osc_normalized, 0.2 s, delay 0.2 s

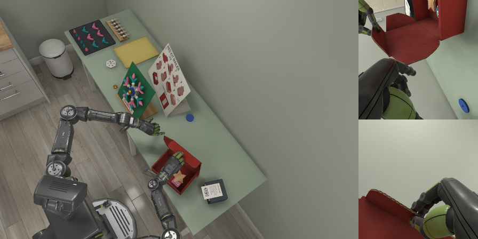R 621 -16 1092, 87 23 -44, 42 10 90, 0, tips 16 40 124, 24 52 126, 6 52 124, -10 43 56, -22 42 51. L 624 225 1034, 86 10 -50, -9 99 4, 72, tips 15 12 123, 16 -106 124, 6 -43 74, -10 -40 66, -21 -39 60. Base. Camera 224 -346 2444, 34 34 -88, 82 -57 10

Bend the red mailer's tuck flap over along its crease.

[-0.004, 0.001, -0.032, 0.013, -0.061, -0.001, 1.00, 0.000, 0.000, 0.000, 0.000, 0.000, 0.000, 0.000, 0.000, 0.000, 0.000, 0.000, 0.000, 0.000, 0.000, 0.000, 0.000, 0.000, 0.000, 0.000, 0.000, 0.000, -0.49, 0.000, 0.000, 0.000, 0.000, 0.000, 0.000, 0.000, 0.000, 0.000, 0.000, 0.000, 0.000, 0.000, 0.000, 0.000, 0.000, 0.000, 0.000]
